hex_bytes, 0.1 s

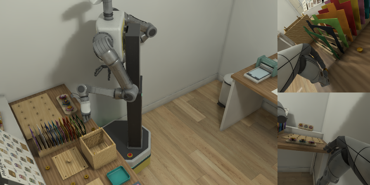R -312 1290 1864, -34 78 -52, -88 -47 -12, 104, tips 9 -10 133, 25 112 135, 6 113 135, -11 113 131. L -387 1336 1379, -3 100 -1, -27 0 96, 0, tips 18 -40 122, 19 -63 124, 7 -48 74, -11 -45 66. Base. Camera 1349, 0 62 79, 100 0 0

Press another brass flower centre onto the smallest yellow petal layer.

800800800800800800000800800800800800800800800800800800800800800800800800800FFF800800800800800800800800800800800800800800800
